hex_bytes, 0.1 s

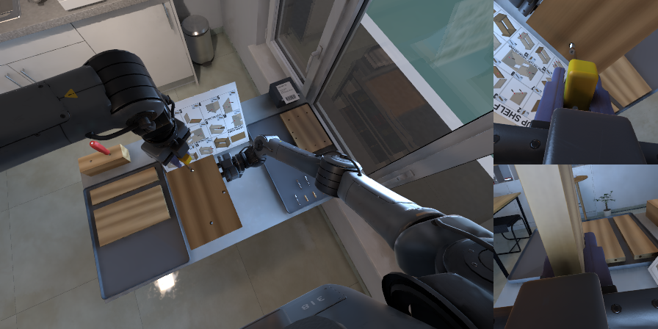R -158 754 212, -92 -2 -40, -40 0 92, 20. L -175 519 200, -1 100 -2, -51 -3 -86, 26. Base. Camera 961, 0 94 33, 100 0 0

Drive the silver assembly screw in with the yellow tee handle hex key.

800800800800800800FF08048027FF8068105D4FFE800800800
